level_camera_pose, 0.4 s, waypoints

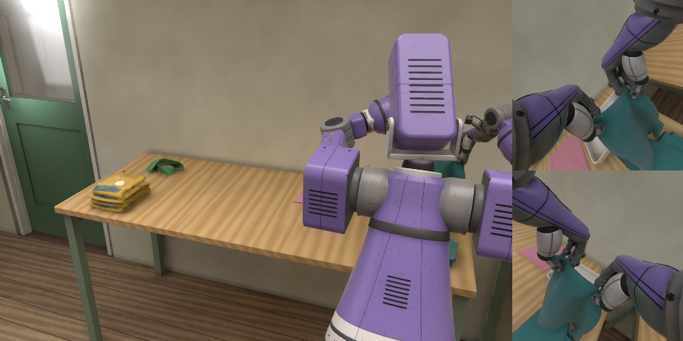R 669 558 1367, -26 96 5, 16 0 99, 2, tips 15 43 122, 22 59 125, 4 59 125, -13 55 122. L 586 544 1401, -4 100 2, -62 0 -78, 5, tips 16 -42 122, 22 -62 125, 4 -62 124, -13 -58 122. Base. Camera 879, -1 39 92, 100 1 0
R667640592474596505516500599002t500500500i500500500m500500500r500500500 L646636600496600502438500422005t500500500i500500500m500500500r500500500 B500500500

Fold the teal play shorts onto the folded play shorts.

R667645590476597506516498599000t502513495i499489496m500496498 L646642598499600503438502422000t501488495i499510497m499503499r500500499
